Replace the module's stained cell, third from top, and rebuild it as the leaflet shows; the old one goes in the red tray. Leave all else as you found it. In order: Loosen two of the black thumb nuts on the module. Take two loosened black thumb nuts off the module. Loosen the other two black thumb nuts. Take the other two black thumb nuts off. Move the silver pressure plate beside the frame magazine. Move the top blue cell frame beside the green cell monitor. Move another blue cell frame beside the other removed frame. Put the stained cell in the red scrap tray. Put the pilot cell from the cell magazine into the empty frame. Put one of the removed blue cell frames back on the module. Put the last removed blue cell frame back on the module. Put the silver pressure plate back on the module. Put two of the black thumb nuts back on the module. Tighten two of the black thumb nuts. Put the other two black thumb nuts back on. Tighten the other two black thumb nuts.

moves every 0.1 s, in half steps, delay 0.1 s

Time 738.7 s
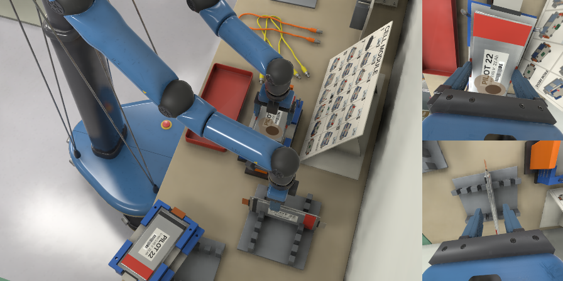C561 R543887415501600500531500595045e474820457 L543888486500600500595500468090e491824547

L463464528500498500500
L442476544500498498500
L426490558498498496500
L416500563
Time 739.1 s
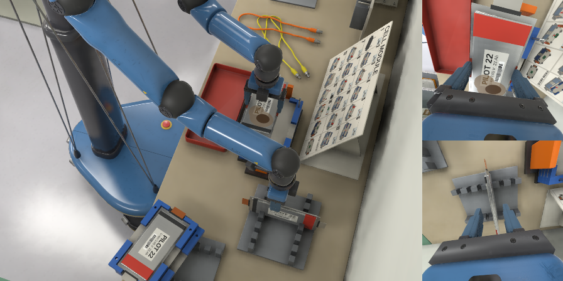C561 R543887415501600500531500595045e475820457 L532883495502600498595498470090e480836557

L410518564498500498500
L410534558
L415554549502500502500
L426568540504500504500
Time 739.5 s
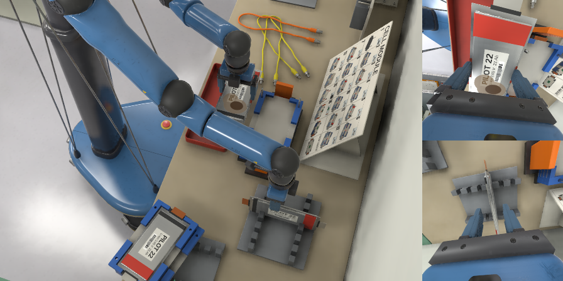C561 R543886415501600500531500595045e475819457 L512890508503600498595497470090e465846573

L443568528504500504500
L462556516502500504500
L479536508
L492520503
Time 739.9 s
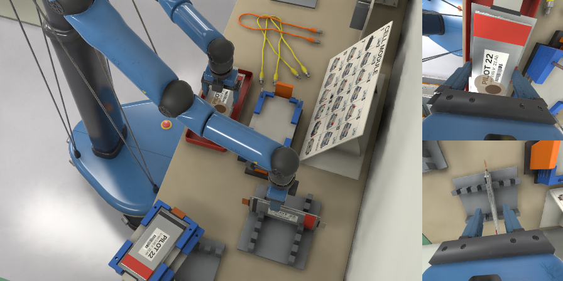C561 R543887415501600500531500595045e474820457 L503903512500600500595500470090e459848579

L498508500
L498502500
hold
hold
hold
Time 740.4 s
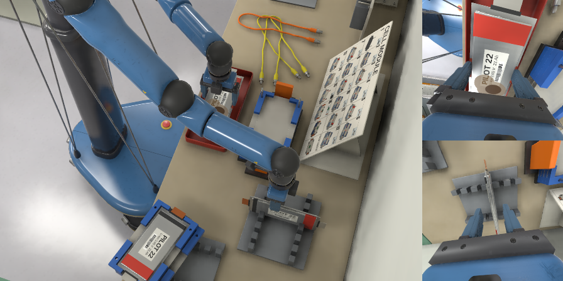C561 R543887415501600500531500595045e474820457 L503905512500600500595500470090e459848580

L500504500
L500512500
L502522502500502500500
L502532502
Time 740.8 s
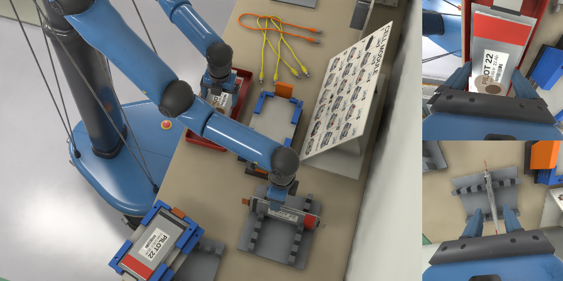C561 R543887415501600500531500595045e474820457 L503908512500600500595500469090e459848580

L500536500
L498534500
L498526500
L500518500
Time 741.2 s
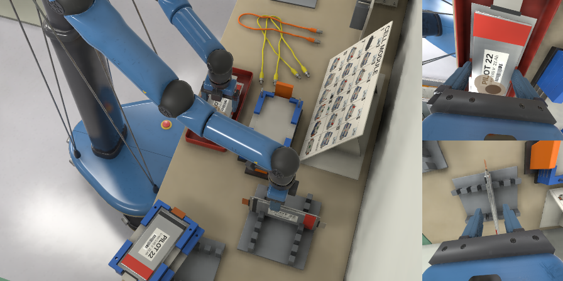C561 R543887415501600500531500595045e474820457 L503916513500600500595500469090e460848579

L500510500
L500506500500500500514
hold
hold
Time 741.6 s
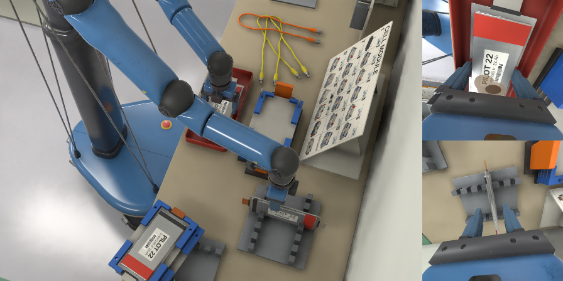C561 R543886416501600500531500595045e474820457 L503918512500600500595500469090e460848579

hold
hold
hold
R498506500
R498514500500502502500
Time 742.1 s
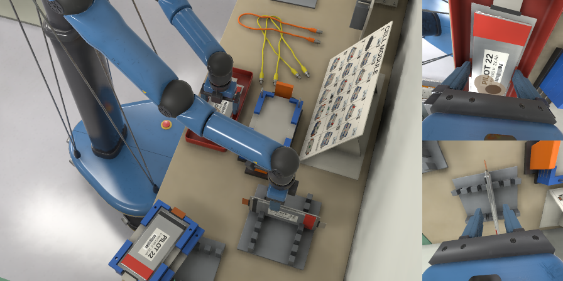C561 R543887415501600500531500595045e474820457 L503918512500600500595500469094e460848579

R498524500
R498530500
R498536500
R500534500
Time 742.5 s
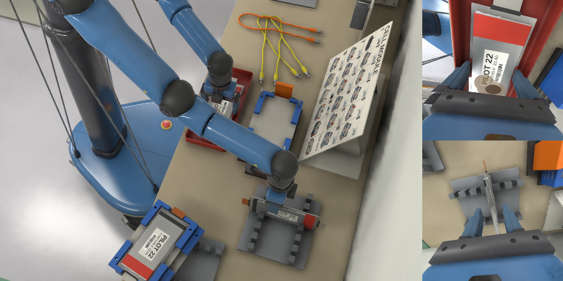C561 R542894416500600500532500595045e476818456 L503918512500600500595500469094e460848579

R500526500
R500520500
R500514500
R500508500
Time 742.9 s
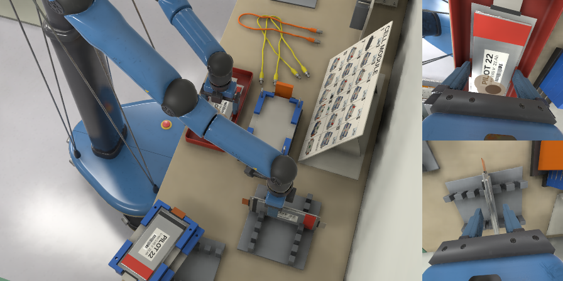C561 R542899416500600500532500595045e477816455 L503918512500600500595500469094e460848579

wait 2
R500498500500500500460
R500500500500500500460
R500500500500500500460
hold
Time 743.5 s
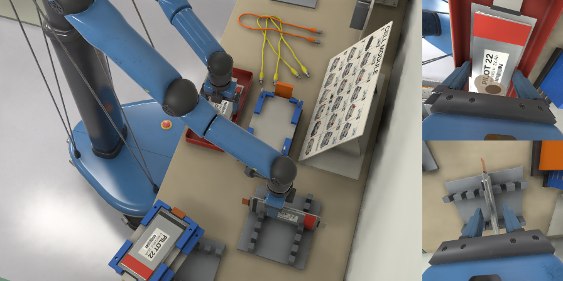C561 R542899416500600500532500595044e477816455 L503918512500600500595500469094e460848579

R500500500500500500462
hold
hold
hold
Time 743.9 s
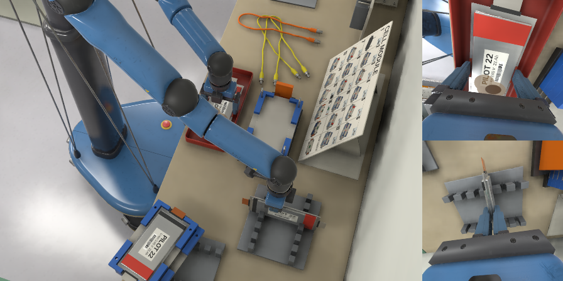C561 R542899416500600500532500595011e477816455 L503918512500600500595500469094e460848579

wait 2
R500496500
R500492500
R500484498
R502476498
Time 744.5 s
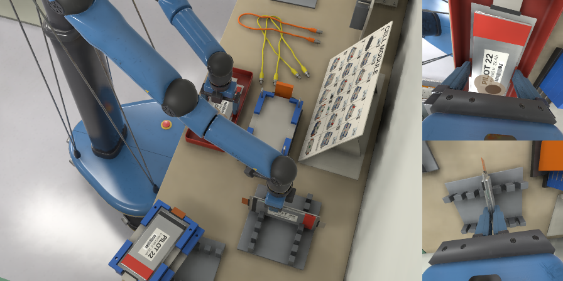C561 R542898416499600500532500595011e477817456 L503918512500600500595500469094e460848579

R500468500
R502456504
R509450513504490496500
R517452526507476491500
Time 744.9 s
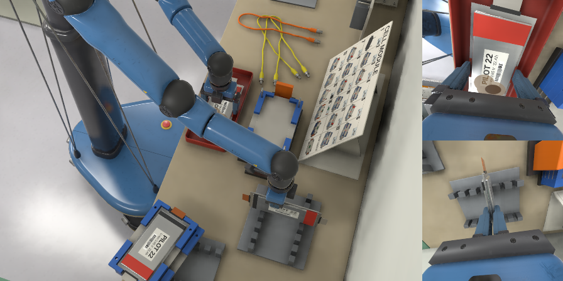C561 R543889417501600501529499596011e475819457 L503918512500600500595500469094e460848579

R529458545512468483500
R536466558517466470500
R536478558518476460500 L498500502
R532486553519488454500 L498496502
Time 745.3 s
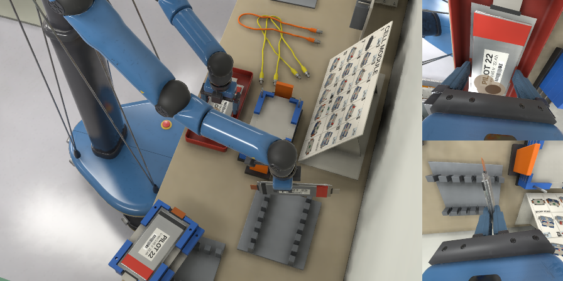C561 R550882428520597514505485599011e470826461 L503918512500600500595500469094e460848579

R527488547517496450500 L498488500
R524488540514502446500 L498478500
R520488536508502445500 L498464500
R516488535500500446500 L500452502
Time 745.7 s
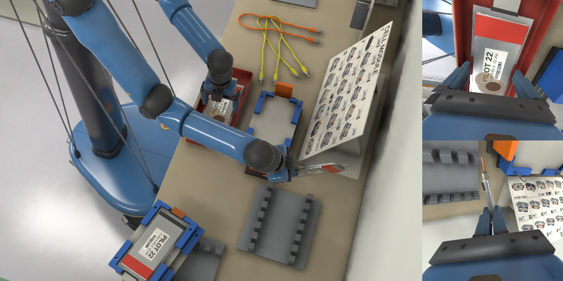C561 R556880437555580524495475597011e456837467 L503913512500600500595500469094e460848579

R509488531488498445500 L502442502
R505490526476496446500 L506432503
R496496523462492450500 L517422506498500498500
R490498521447488455500 L527414509496500496500
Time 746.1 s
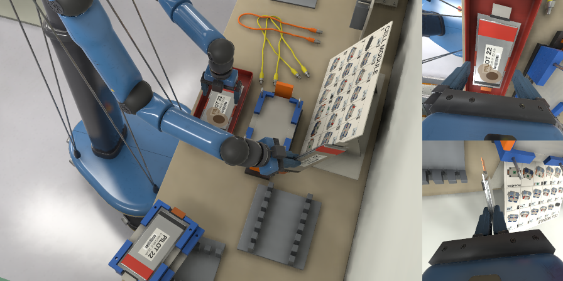C561 R557879443582556515484497599011e441845477 L505898513501600499595499469094e460848579

R484502524432484465500 L535412506496500496500
R481504526421480474500 L540412500495500494500
R477504533416480483500 L549418485495500492500
R470500537418486485500 L555426470493500489500
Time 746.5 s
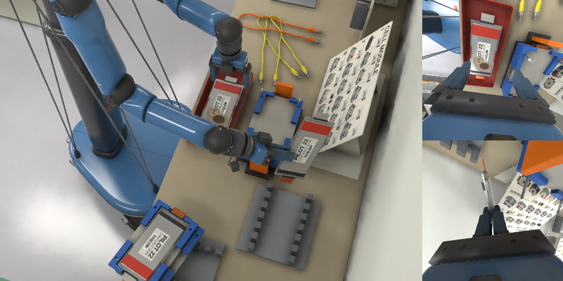C561 R553880449591542499475555579011e429849486 L514879512505600495595494469094e465846575

R458496541430496481500 L562430459491500487500
R448490542441506476500 L561434453493500489500
R442484538448514469500 L557444448495500490500
R439482535450516469500 L550458442495500492500
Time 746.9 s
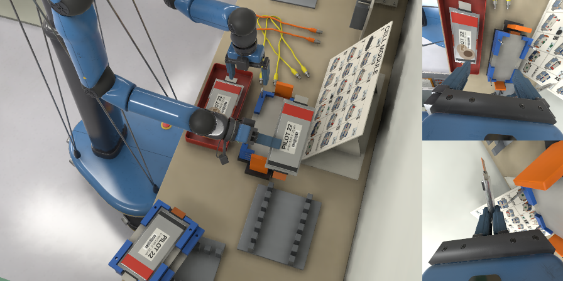C561 R543878458595522479489589544011e412850494 L528864502513599489594484469094e474841564

R441482534443514474500 L537478434500500498500
R451478533440510480500 L526496427506500503500
R467482526454506487500 L522506421509500505500
R480486516471502491500 L518510422509500507500
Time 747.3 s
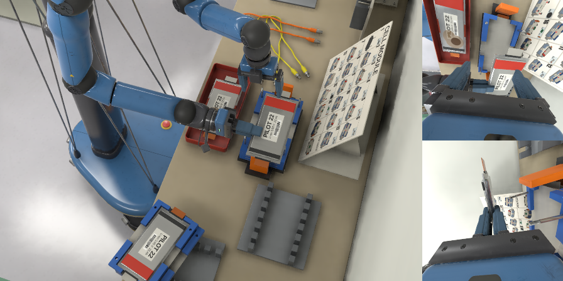C561 R531875464595497468505600504011e402849495 L535862486512599493594486469094e483831551

R491492509485500496500 L514512428507500507500
L513514438505500506500
L510516459504500504500
L504518477
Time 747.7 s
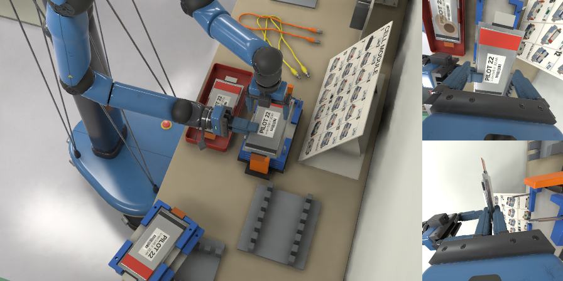C561 R530875465595494468506600498011e401849495 L538866473507600498595493468094e489819539

L501516492
L500512498
hold
hold
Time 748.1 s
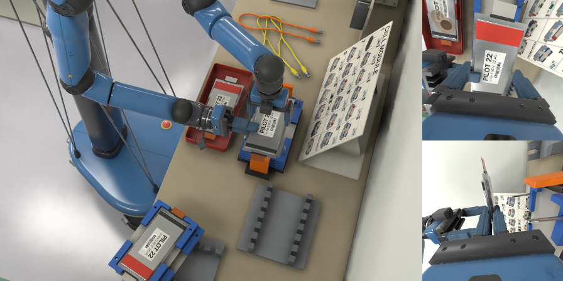C561 R530875466595494468506600498011e401849495 L539868471507600498595493468094e489818538

hold
L500502502
L500506502500500502500
L500510504
L500512504
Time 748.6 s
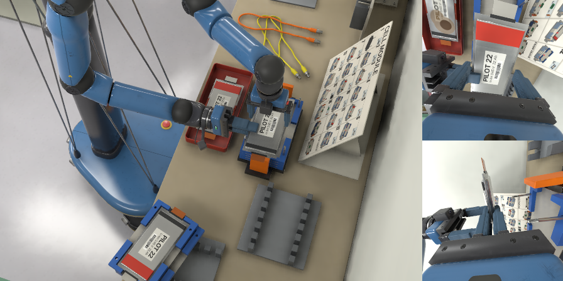C561 R530875465595494468506600498011e401849495 L539869472506600498595494468094e489818538

L500516502
L500516502
L500512500
L500510500
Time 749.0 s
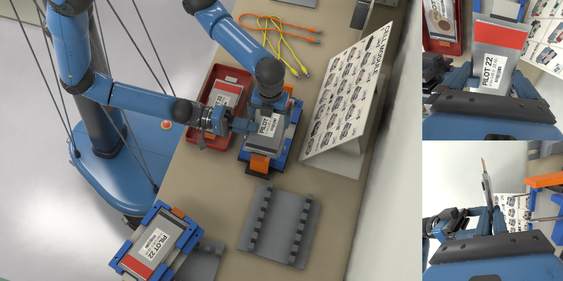C561 R530875465595494468506600498011e401849495 L539873472506600498595494468094e489818538

L500506500
L500504502
hold
hold
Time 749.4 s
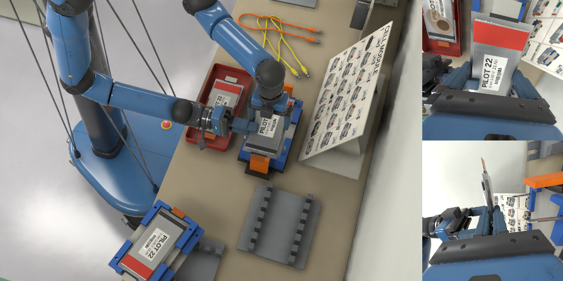C561 R530875465595494468506600498011e401849495 L539874472506600498595494468094e489818538

L500502500500500500460
L500502500502500500460
L498500502502500500460
L498500502
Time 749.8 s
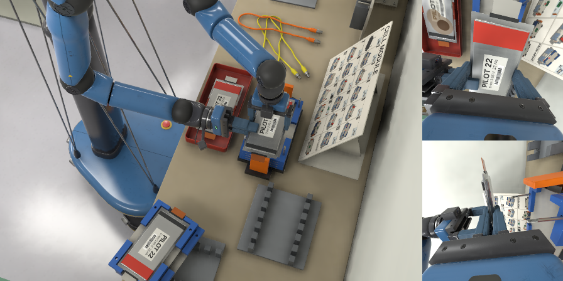C561 R530875465595494468505600498011e401849495 L539874472505600499595494468094e490817538

hold
L498502502500500500460
L498502502500500500490
L498502500500500500490
L498502500500500500490
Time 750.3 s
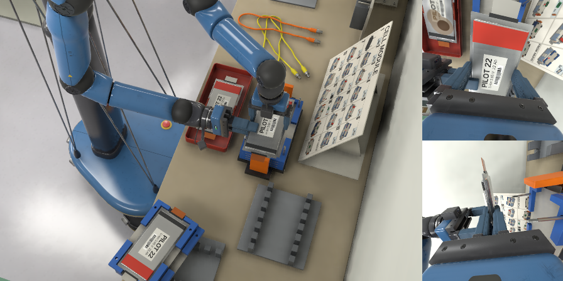C561 R530875465595494468505600498011e401849495 L539874472505600498595495468090e490817538

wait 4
R500498500500500500500
hold
hold
hold
R500498500500500498514
hold
hold
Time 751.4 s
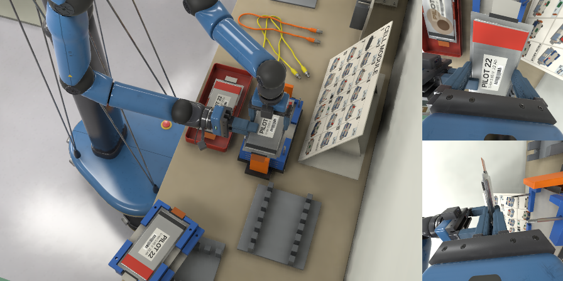C561 R530875465595494469505600498011e401849495 L539874472505600498595494469090e490817538

hold
hold
hold
R494500503
R490498505
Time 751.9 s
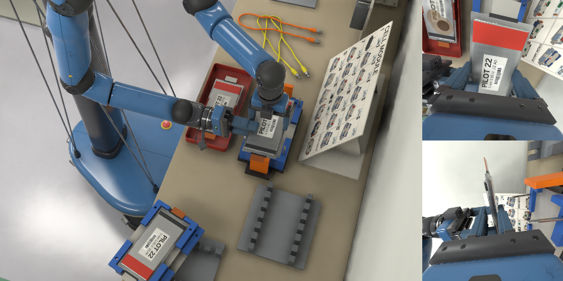C561 R530875465595494469506600498025e401849495 L539875472505600499595495468090e490817538

R483498506
R471502509
R461502512500502498487
R455500511
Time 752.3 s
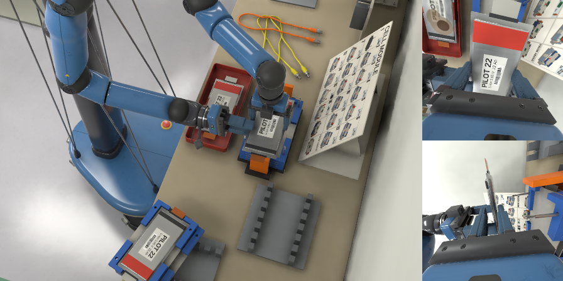C561 R526875467595494468506600498025e396847495 L539875472505600499595494468090e490817538

R451496495495504494500 L501498506
R446486468489510487500 L504506516
R449474439484516478500 L509516531500500502500
R459462414478520468500 L518530552503500506500
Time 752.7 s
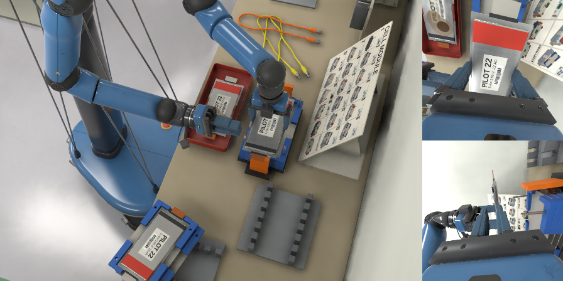C561 R514873463592485464513599492012e391846498 L540876474505600499595495468090e490820541

R469456397476520464500 L521542562503500508500
R478454390476518466500 L518548556501500506500
R478456390477514472500 L515548543500500504500
R466462393480510482500 L507546523
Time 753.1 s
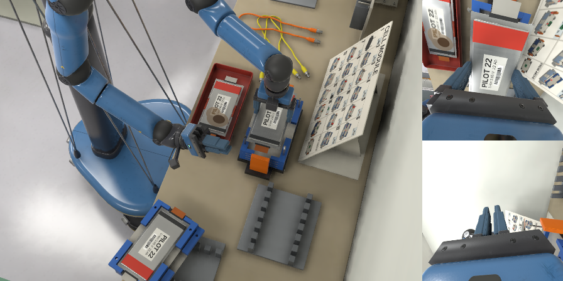C561 R508864440579457458534590472012e404849501 L544886487501600500595499468090e491824547

R449470397485506490500 L501544506
R430480409488502497500 L498538500
R415492425490500503500 L498532500
R407506440495500507500 L498522500
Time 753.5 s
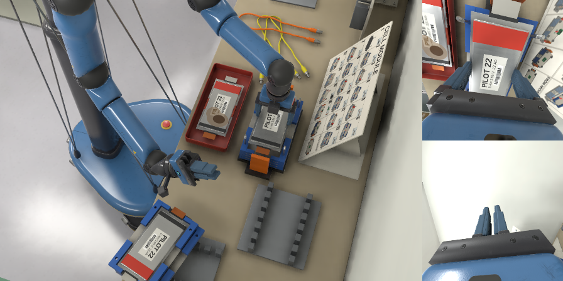C561 R495858419576447462538584460012e412850499 L545896488500600500595500468090e492823547

R400518450499500508500 L498514500
R397532459505502510500 L500506500
R398544465511506511500
R398552471515510512500
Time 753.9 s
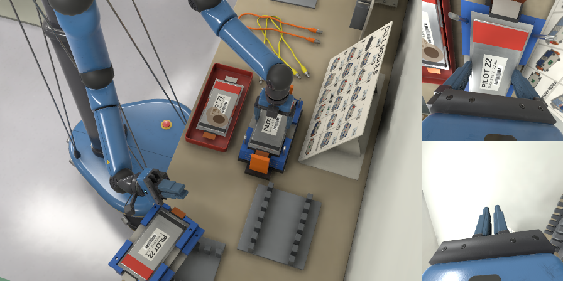C561 R473864409580454461531587461012e416850499 L544900488500600500595500468090e493822546

R401560475520512514500
R403568476526512517500
R407572478533508523500
R413576481537504526500
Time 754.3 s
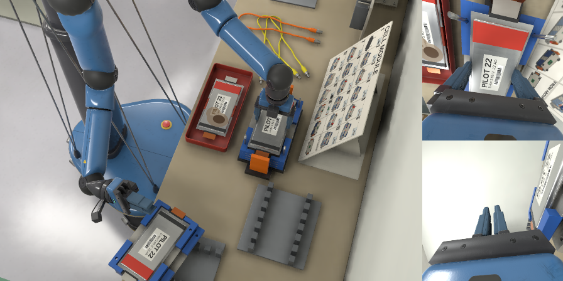C561 R451879404581472448517595476012e418850498 L544900488500600500595500468090e493822546

R428576486535502524500
R452570487526500517500
R477556488515498512500
R497538490 L500498500
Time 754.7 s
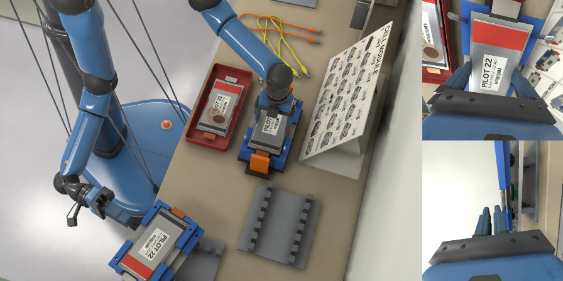C561 R438894401583497445502600498012e416850491 L544900488500600500595500468090e493822546

R505524493502500502500
R504512498
hold
R500500500
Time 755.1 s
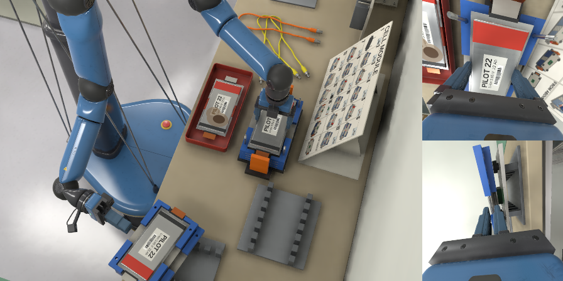C561 R439899399583499445501600500012e415850489 L545900488500600500595500468090e493822546

hold
hold
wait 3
L500494500
hold
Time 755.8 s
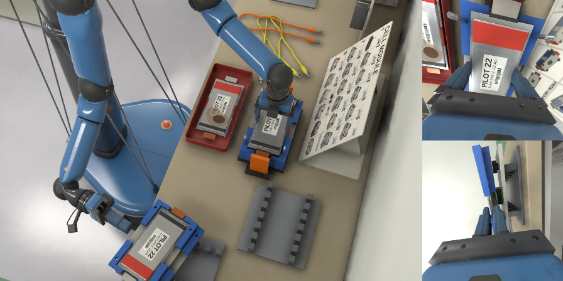C561 R439899399583500445500600500012e415850489 L545900488500600500595500468090e493822546

hold
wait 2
L498498500
L498500500498502500500
L500502500
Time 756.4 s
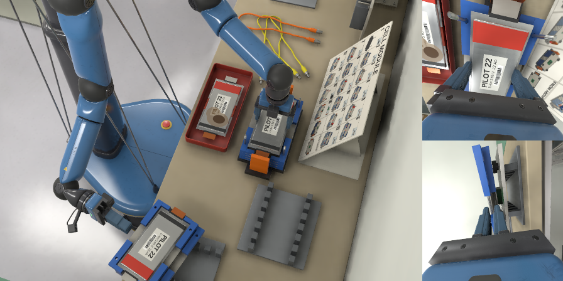C561 R439899399583499445500600500012e415850489 L544900488500600500595500468090e493823546

L500504500498500500500
L500504498
L500506500
L500504500
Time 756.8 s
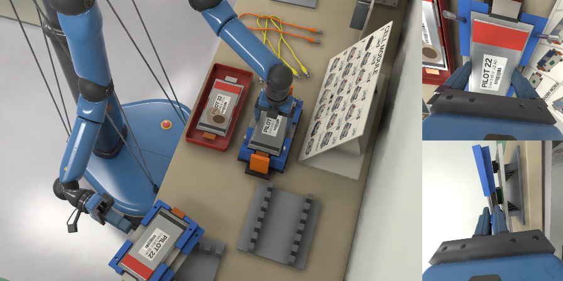C561 R439899399583499445500600500012e415850489 L545902488500600499595500468090e493822546

L500506500
L500506500
L498504500
hold
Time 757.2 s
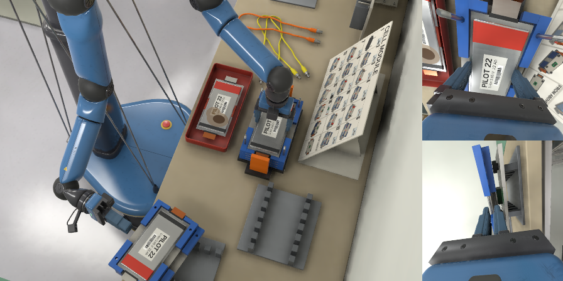C561 R439899399583499445500600500012e415850489 L545904488500600499595500468090e494821546

L500500498
L500500500498500500500
L500500500
hold
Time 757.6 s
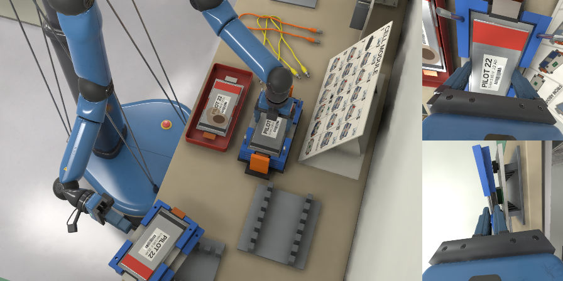C561 R439899399583499445500600500012e415850489 L544904488500600500595500467090e494821545

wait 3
L500502500
hold
L500502500
hold
hold
L500502500498500500514
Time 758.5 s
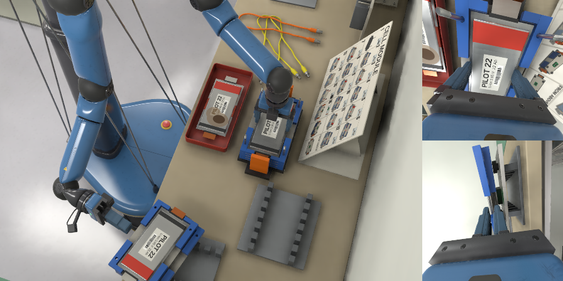C561 R438899399583499445501600500012e415850489 L544904488500600500595500467090e494820545

hold
hold
hold
hold
hold
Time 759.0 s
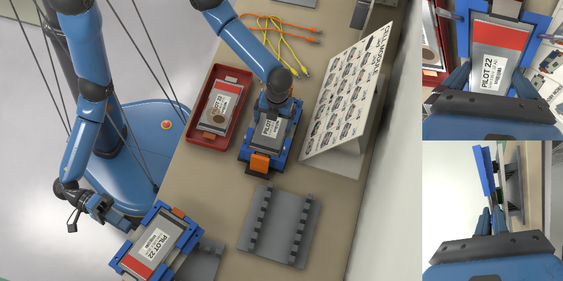C561 R438899399583499445501600500012e415850489 L544904488500600499595500467094e494821545

L500496500
L500488502
L500474500
L500464500
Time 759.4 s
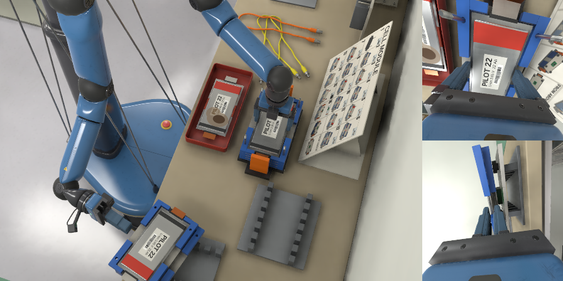C561 R439899399583499445500600500012e415850489 L545901488500600499595500468094e493822547

L500458500
L500458502
L500456504500496500500
L501458510500490500460
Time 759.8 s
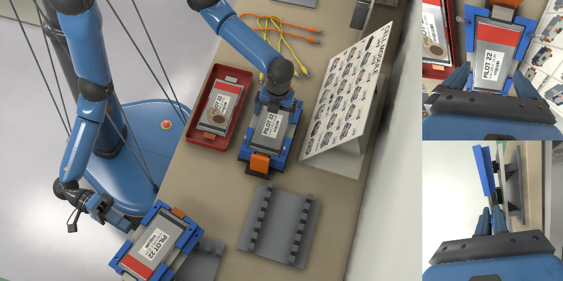C561 R439899399583499445501600500012e415850489 L545891488500600499595500469094e491825548

L505462532498470500460
L510466557498448500460
L513470581498430500460
L514472597496418498460
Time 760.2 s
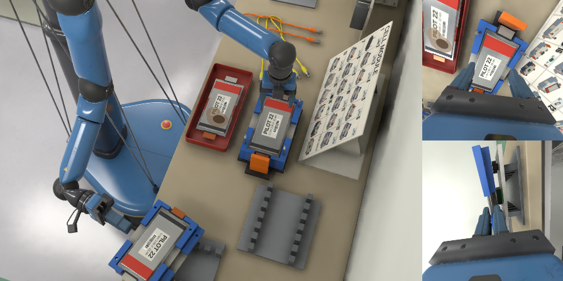C561 R439899399583499445501600500012e415850489 L547884500501600497600499504061e489832557

L515474605496412498460
L513476605496412498460
L509474600496418500460
L504474590498426502473
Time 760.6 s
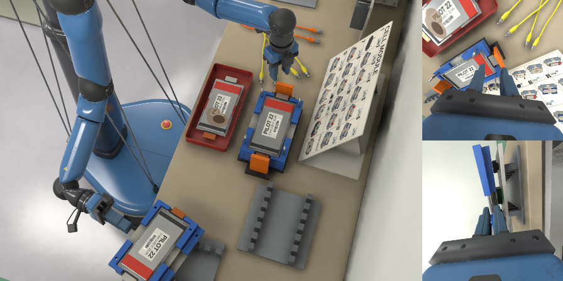C561 R439899400583499445501600500012e415850489 L549878523505600495577500564020e484840571

L501480568500446502500
L501488542502466502500
L500494520502484502500
hold
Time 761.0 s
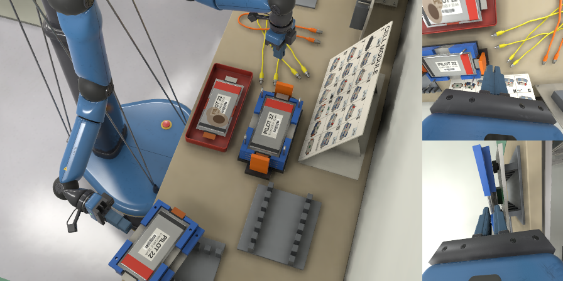C561 R438899399583499445501600500012e415850489 L549874533505600496555500583004e482841575

hold
hold
hold
R502498500
R506500497
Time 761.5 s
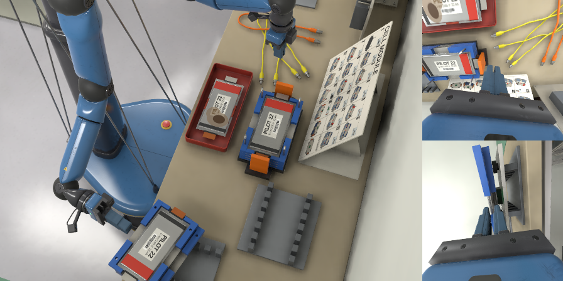C561 R439899399583499445500600500012e415850489 L549874533505600497555500583004e482841575

R509500493
R513500491
R517500490
R517500490
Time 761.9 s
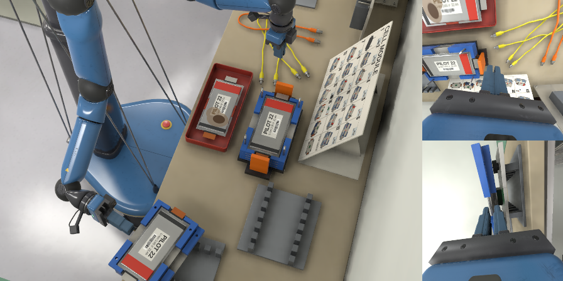C561 R441899398583499445501600500012e415850488 L549874533505600497555500583004e482841575

R517500488
R515498490
R513500493
R509500493
